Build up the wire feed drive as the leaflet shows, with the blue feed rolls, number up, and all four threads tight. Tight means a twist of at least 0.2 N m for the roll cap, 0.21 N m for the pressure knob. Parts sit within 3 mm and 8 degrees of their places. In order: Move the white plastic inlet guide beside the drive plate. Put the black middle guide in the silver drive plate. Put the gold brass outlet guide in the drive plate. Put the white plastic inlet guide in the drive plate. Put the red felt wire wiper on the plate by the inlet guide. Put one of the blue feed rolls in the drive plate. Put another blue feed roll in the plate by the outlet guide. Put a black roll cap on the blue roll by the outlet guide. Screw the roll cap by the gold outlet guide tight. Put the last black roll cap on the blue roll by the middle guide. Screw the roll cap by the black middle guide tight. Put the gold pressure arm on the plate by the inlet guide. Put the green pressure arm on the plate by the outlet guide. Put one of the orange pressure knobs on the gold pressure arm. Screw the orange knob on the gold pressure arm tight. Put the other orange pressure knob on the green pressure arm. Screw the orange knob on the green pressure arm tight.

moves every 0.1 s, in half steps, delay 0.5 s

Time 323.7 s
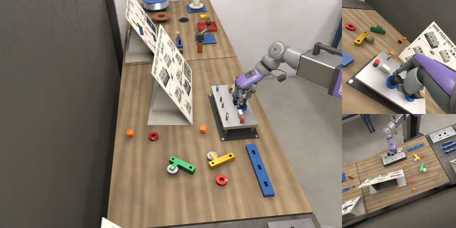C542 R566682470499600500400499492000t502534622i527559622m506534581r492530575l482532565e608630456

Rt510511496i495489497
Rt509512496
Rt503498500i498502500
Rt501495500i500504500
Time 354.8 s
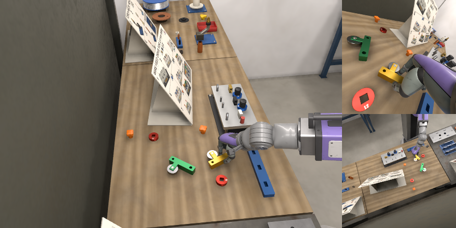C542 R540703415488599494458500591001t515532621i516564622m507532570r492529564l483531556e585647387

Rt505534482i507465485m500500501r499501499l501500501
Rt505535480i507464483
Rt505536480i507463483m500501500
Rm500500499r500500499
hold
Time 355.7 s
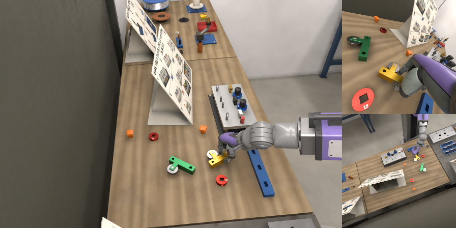C542 R540703416488599494458500591000t515534621i516564622m507533570r492529564l483531556e585647387

hold
hold
hold
hold
hold
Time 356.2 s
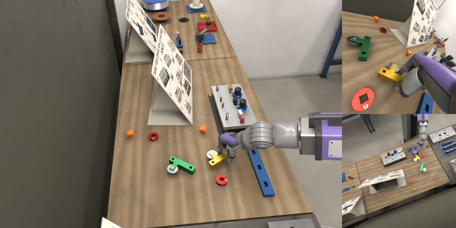C542 R540703416488599494458500591000t514534621i516564622m507532570r492529564l483531556e585647387

hold
Rt507535481
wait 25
R499494502500502500500
R498488503500506500500
R494480506502510501500
R495474509502512501500
R491468511501516503500
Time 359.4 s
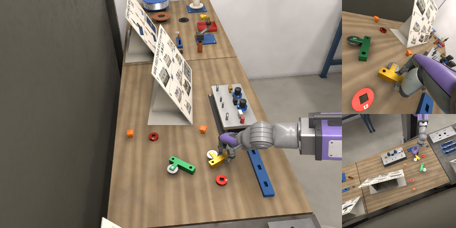C542 R540703416488599494458500591000t515533621i516563622m507532570r492529564l483531556e585647387

R490464513501518503500
R487464513502518501500t507535481
R487466513500518500500
R487466513502520501500
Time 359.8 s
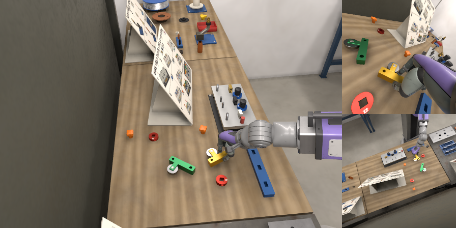C542 R539700417487599496463499593000t515533621i516563622m507532570r492529564l483531556e583645387

R492470514502522501500
R495474516502522501500
R498480520502522501500
R498480520502524501500
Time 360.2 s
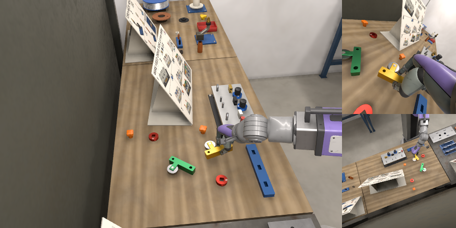C542 R537693419486599497475499597000t516533621i516563622m507532570r492529564l483531556e578640387

R499480521502524501500
R499482521502524501500
R501484522502524501500
R499482521502524501500
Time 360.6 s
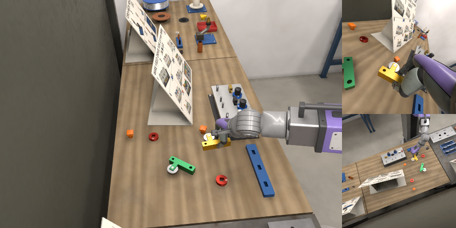C542 R535688423485599501490498599000t516533621i516563622m507532570r492529564l483531556e573636388

R499480521502524501500
R499480521502524501500
R499480521502524501500
R499482521502524501500
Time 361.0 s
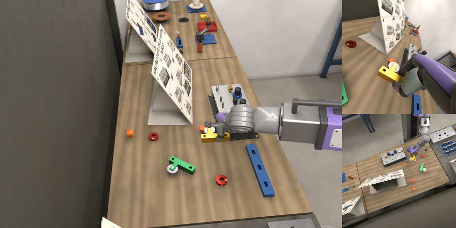C542 R535685427485599504507497600000t516533621i516563622m507532570r492529564l483531556e568634390

R502482520502524501500
R502482520502524501500
R500482519502524501500
R499482521502524501500
